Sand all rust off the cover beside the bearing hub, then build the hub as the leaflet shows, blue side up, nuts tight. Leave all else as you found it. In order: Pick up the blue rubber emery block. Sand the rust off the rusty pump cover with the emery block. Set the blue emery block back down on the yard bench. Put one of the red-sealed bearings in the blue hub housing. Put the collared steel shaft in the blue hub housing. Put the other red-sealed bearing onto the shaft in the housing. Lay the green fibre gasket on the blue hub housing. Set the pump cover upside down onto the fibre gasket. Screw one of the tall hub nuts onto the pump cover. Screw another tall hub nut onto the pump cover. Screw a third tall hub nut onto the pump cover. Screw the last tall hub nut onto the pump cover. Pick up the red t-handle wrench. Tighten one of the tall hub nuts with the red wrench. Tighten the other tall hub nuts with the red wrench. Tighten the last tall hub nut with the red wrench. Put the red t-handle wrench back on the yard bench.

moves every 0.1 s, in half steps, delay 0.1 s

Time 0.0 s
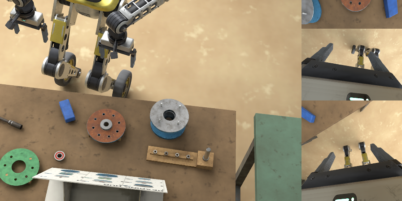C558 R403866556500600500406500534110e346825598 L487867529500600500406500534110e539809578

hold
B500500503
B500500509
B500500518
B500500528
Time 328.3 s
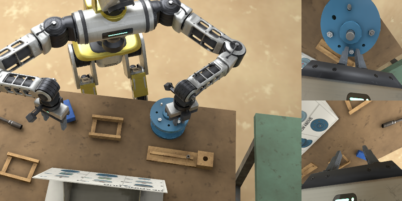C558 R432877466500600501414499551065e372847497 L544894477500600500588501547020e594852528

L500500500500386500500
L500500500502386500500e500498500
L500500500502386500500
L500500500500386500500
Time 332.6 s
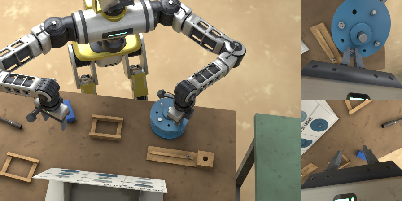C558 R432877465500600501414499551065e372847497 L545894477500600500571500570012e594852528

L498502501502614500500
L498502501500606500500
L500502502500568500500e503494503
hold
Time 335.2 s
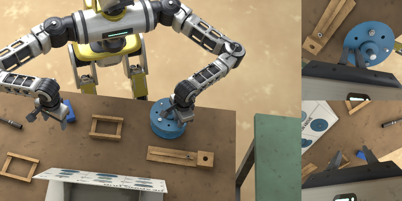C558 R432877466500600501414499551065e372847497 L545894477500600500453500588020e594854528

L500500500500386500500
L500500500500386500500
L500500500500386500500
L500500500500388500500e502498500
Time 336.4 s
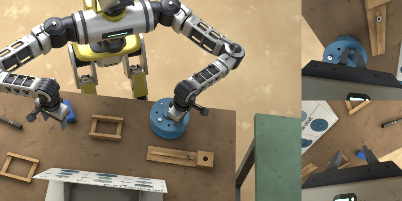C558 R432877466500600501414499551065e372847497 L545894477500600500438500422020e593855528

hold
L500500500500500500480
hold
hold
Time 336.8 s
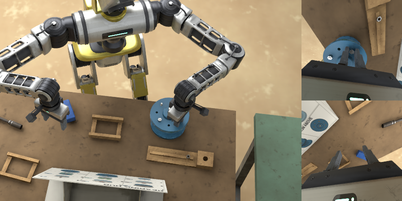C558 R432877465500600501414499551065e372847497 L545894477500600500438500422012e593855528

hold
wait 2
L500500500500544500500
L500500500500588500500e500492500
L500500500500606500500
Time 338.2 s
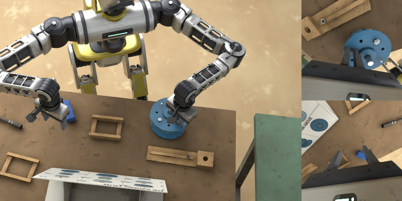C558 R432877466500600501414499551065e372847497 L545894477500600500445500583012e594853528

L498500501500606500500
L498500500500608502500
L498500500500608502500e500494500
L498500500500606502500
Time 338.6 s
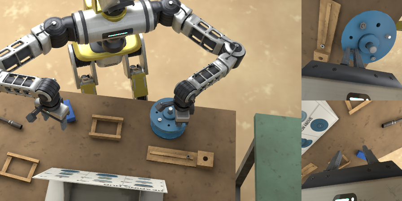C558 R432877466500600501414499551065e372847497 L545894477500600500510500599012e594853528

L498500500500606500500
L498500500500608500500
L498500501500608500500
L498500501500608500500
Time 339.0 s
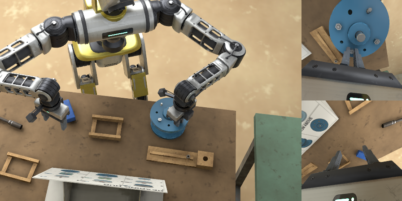C558 R432877466500600501414499551065e372847497 L545894477500600500577500563012e594853528

L498500501502608500500e502492500
L498500501502606500500
L500500502500606500500
L500500502500608500500
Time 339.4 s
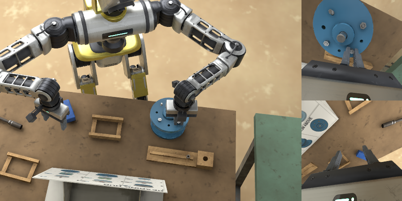C558 R432877465500600501414499551065e372847497 L544894477500600500598500481012e594852528

L500500502502600500500
L500500502502564500500
R500500500 L500500500500490500500
hold
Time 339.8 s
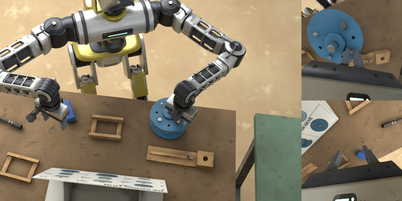C558 R432877465500600501414499551065e372847497 L545894477500600500580500440013e594852528

hold
hold
hold
L500500500500498500514
L500500500500498500509
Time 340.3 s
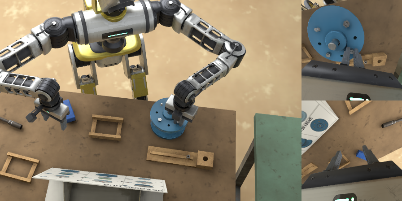C558 R432877466500600501414499551065e372847497 L545894477500600500587500450012e594852528

hold
hold
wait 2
L500498500
L500488500
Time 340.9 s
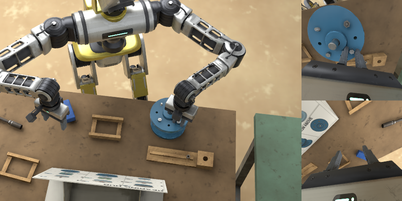C558 R432877466500600501414499551065e372847497 L545894477500600500587500451021e594852528

L498474500
L498466500500492500500
L500464498500482500500
L501470494500462500500e500474498
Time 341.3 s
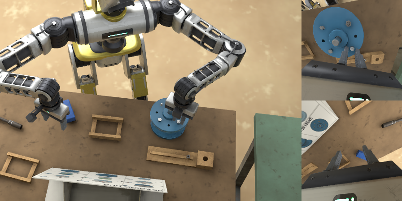C558 R432877466500600501414499551065e372847497 L544889477500600500589500454021e593850528

Re500498500 L502480492500444500500e500466500
L504488491500436500500
L504490491500434500505
L504490491500432500500
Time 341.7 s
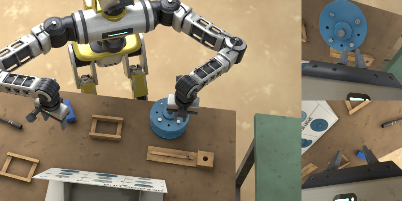C558 R432877465500600501414499551065e372847497 L545884475500600500600500499026e593845527

L502490490500432500500
L502490492500432500500e497488497
L502488492500432500500
L503490488500432500500
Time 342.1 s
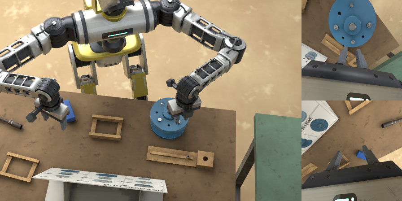C558 R432877466500600501414499551065e372848497 L546882473500600500588500548026e592843526

L506496485500434500500
L506500483500434500500
L506502483500432500500
L507502481500432500500e493490494
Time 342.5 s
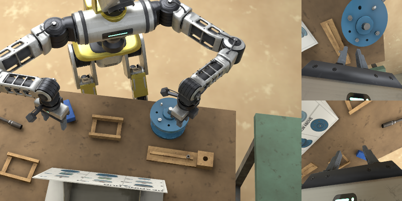C558 R432877465500600501414499551065e372848497 L547881469500600500554500584026e591843525

L507502481500434500500
L507500481500434500500
L507500481500432500500
L507502481500432500500
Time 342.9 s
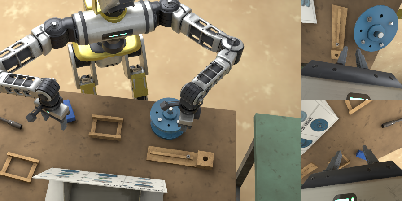C558 R432877466500600501414499551065e372848496 L548882466500600500514500599026e590842524

L506502483500432500500
L506502483500434500500
L507502481499434498500
L507504481500432498500
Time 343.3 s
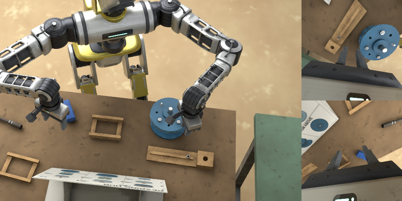C558 R432877466500600501414499551065e372848496 L550882461500600500459500591026e587842521

L507506481500432500500e492496492
L506512483500432500500
L504514483498434500500
L504518483500434500500
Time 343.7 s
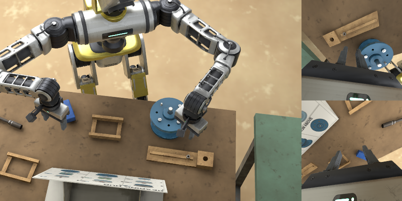C558 R432877466500600501414499551065e372848497 L551884458501600500420501560026e586842520

L507518481500432500500
L509518482500432500500
L509516482498434500500e493502494
L507516481498434500500
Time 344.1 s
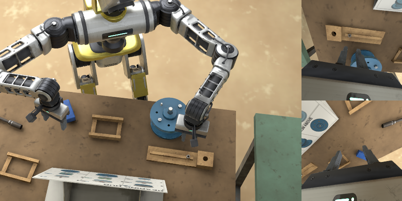C558 R432877466500600501414499551065e372848497 L553888454501600500402500521026e584844518

L504516483500432500500
L506516483500432502500
L506518483500432500500
L506524485500434500500e492506492
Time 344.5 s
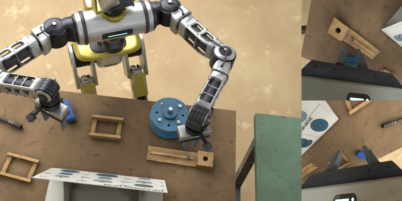C558 R432877465500600501414499551065e372848497 L554891451500600500404500471026e582845517

L503530486498436500500
L504538493498442500500
L502546499500452500500
L500538502500464500500
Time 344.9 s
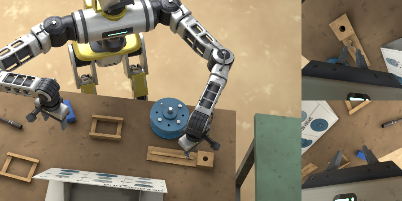C558 R432877466500600501414499551065e372847497 L555898449500600500426500432026e581848515

L500526502500474498500
L500514502500486498500
hold
L500500500
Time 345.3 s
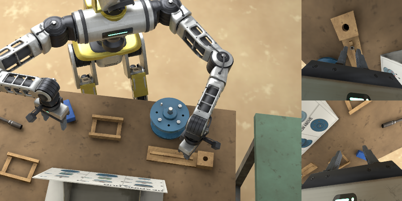C558 R432877465500600501414499551065e372847497 L555903449501600501438501421026e581851515

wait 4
L499504498
L499508498500500500503
L499514498
L499520498500500500496
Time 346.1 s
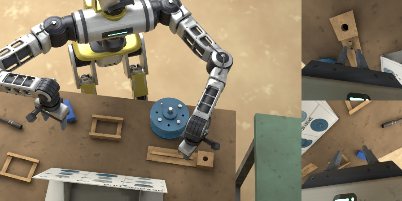C558 R432877465500600501414499551065e372847497 L554905448501600501438501421029e580852515

L500522500
L500520500
L500512500
L500508500
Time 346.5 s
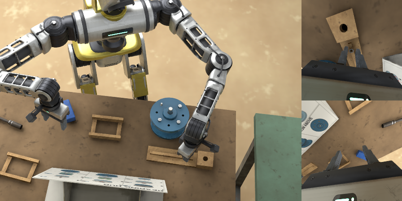C558 R432877466500600501414499551065e372847497 L554908448501600501438501421024e580853515

hold
hold
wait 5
L500500500500500500476
hold
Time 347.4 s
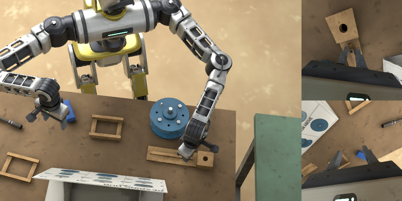C558 R432877465500600501414499551065e372847497 L554909448501600501438501421024e580854515

hold
hold
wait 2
Re503512497 L500486502e504504501
L500472502
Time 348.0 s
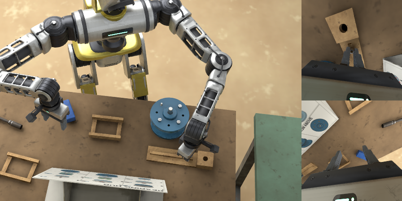C558 R432877465500600501414499551065e372847497 L554909448501600501438501421012e580854515

L499456504
L495446505
L490448516
L487450530
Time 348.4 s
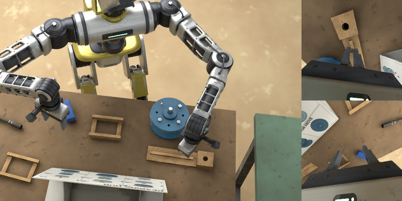C558 R432877466500600501414499551065e372848496 L554899450501600500438501421012e581850516

L485450537
L480450538
L478452538e515478514
L476454539
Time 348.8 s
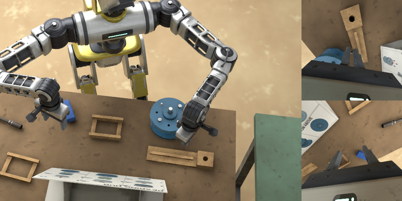C558 R432877465500600501414499551065e372848497 L550889457501600500438501421012e585846519

L475464545
L474476549
L473486553e518486519
L472494557e521476524
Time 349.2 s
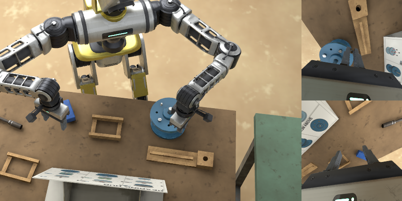C558 R432877465500600501414499551065e372847497 L544882467501600500438501421012e588843522

L471498561
L469498560
L469498560
L469498558
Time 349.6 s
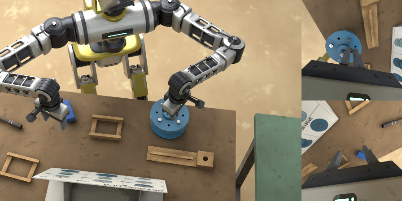C558 R432877466500600501414499551065e372847497 L538881480501600500438501421012e591841525

L471498559e508492510
L470498556
L471504551
L475512543
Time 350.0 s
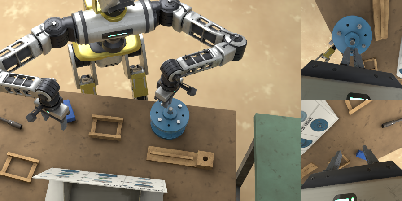C558 R432877466500600501414499551065e372847497 L533881491501600500438501421012e592840527

L485528527
L496538509
L502536500
L502526500
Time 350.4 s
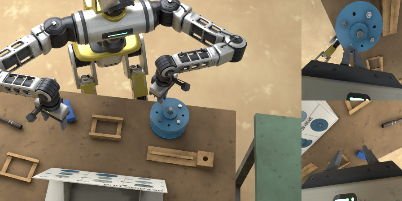C558 R432877466500600501414499551065e372847497 L529886497501600501438501421012e593843527

L500514500
hold
hold
hold
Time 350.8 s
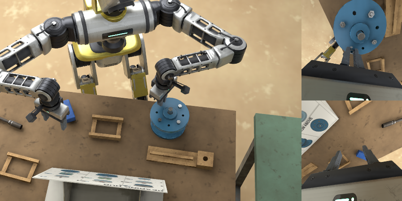C558 R432877466500600501414499551065e372847497 L529889497501600501438501421012e593845527

hold
hold
hold
L502500500
L501502502
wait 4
L500502500
L500504500
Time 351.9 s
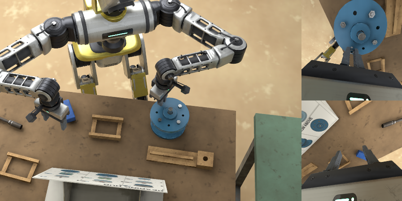C558 R432877465500600501414499551065e372847497 L529890497501600501438501421012e593845527

L500506500
L500506500
L500506500
L500506500
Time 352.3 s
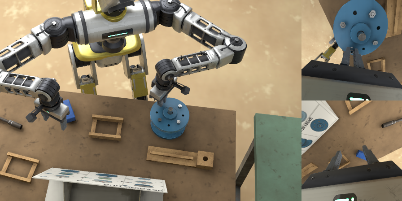C558 R432877466500600501414499551065e372847497 L530891497501600501438501421012e593845527

hold
hold
L500502500
L500504500
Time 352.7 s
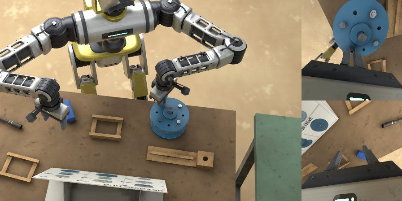C558 R432877466500600501414499551065e372847497 L530892497501600501438501421012e593846527

L500506500
L500506500
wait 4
L498506500
hold
L498506501
L500504502
hold
hold
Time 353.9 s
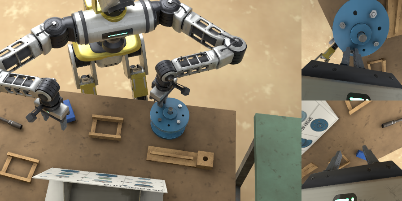C558 R432877466500600501414499551065e372847497 L530892497501600500438501421012e594846528

L501504502
L502506500
L502506499500500500500
L500506498
L500504498
L501504496
L499506496
L497504497
hold
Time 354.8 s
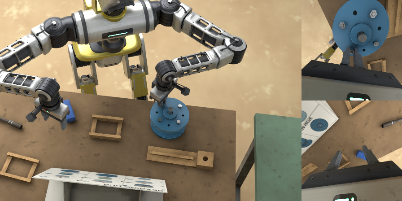C558 R432877466500600501414499551065e372847497 L530892497501600501438501421012e593846528

L497506497
L495504497
L494504501
hold
L496504501
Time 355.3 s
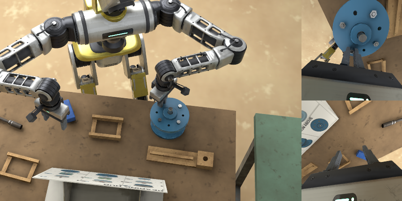C558 R432877466500600501414499551065e372847497 L530892497502600500438501421012e593846527

L498504501
L500504502
L501506502
L504504501
hold
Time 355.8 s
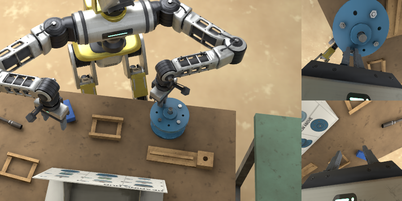C558 R432877466500600501414499551065e372847497 L530892497501600500438501421012e594846528

L504506501
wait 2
L506506501
L508506502
L510506502
hold
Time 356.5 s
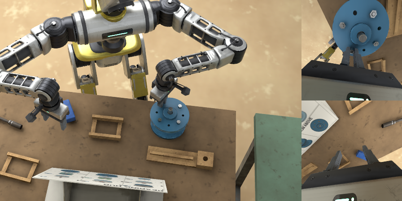C558 R432877466500600501414499551065e372847497 L530892497500600500438500422012e594846528

L502500500500500500500
hold
hold
L502500500
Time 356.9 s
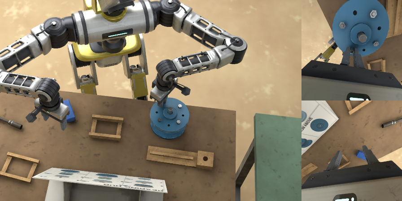C558 R432877465500600501414499551065e372847497 L530892497500600500438500422012e594846528

hold
L502502500500514500500
L502502500500550500500
L502504500500580498500
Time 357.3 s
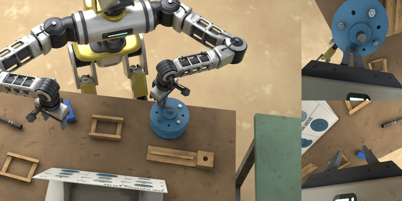C558 R432877465500600501414499551065e372847497 L530892497500600500426500432012e594847528

L502506500500592498500
L502506500500594498500
L502504500500596498500
L502504500500596498500
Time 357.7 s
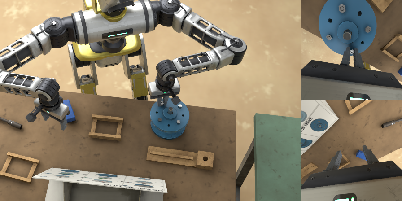C558 R432877466500600501414499551065e372847497 L530892497500600500401500486012e594848528

L502504500500596498500
L502504500500594498500
L502504500500594498500
L502504500500596498500
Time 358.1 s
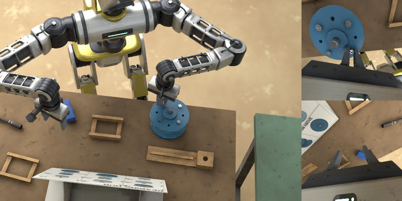C558 R432877466500600501414499551065e372847497 L530892497500600499420500560012e594849528

L502504500500596498500
L502504500500594498500
L502504500500594498500
L504504501500596500500
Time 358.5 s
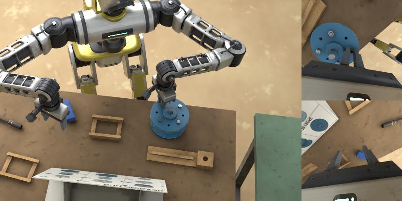C558 R432877466500600501414499551065e372847497 L529892497500600500469500595012e594850528

L504504499500596500500
L502504499499594498500
L502504499499594498500
L502504499499596498500
